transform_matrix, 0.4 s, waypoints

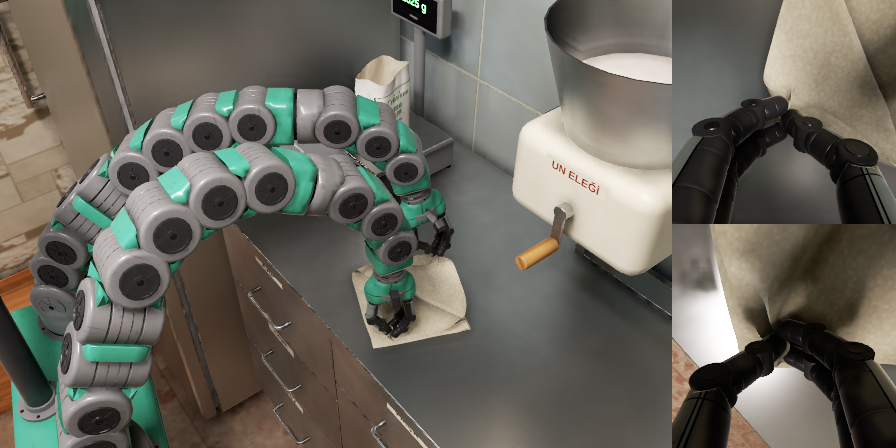R 607 -157 919, 0 0 -100, 98 -19 0, 0, tips 0 -6 147, 12 5 148, -12 6 148. L 754 -55 979, 24 -9 -97, -97 -1 -24, 0, tips 0 6 147, 12 -5 148, -12 -4 148. Camera 243 -952 1966, 24 71 -66, 92 -38 -6
right matrix: 0.186 0.983 0.000 0.607 0.983 -0.186 -0.001 -0.157 -0.001 0.001 -1.000 0.919; gripper: 0.000; thumb: 0.000 -0.006 0.147; index: 0.012 0.005 0.148; middle: -0.012 0.006 0.148
left matrix: -0.014 -0.970 0.244 0.754 -0.996 -0.008 -0.090 -0.055 0.089 -0.245 -0.966 0.979; gripper: 0.000; thumb: 0.000 0.006 0.147; index: 0.012 -0.005 0.148; middle: -0.012 -0.004 0.148

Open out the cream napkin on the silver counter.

right matrix: 0.186 0.983 0.000 0.607 0.983 -0.186 -0.002 -0.153 -0.002 0.000 -1.000 0.927; thumb: 0.000 0.004 0.142; index: 0.012 -0.005 0.145; middle: -0.012 -0.003 0.144
left matrix: -0.014 -0.970 0.244 0.754 -0.996 -0.008 -0.090 -0.055 0.089 -0.244 -0.966 0.979; gripper: 0.001; thumb: 0.000 -0.004 0.142; index: 0.012 0.003 0.144; middle: -0.012 0.004 0.144
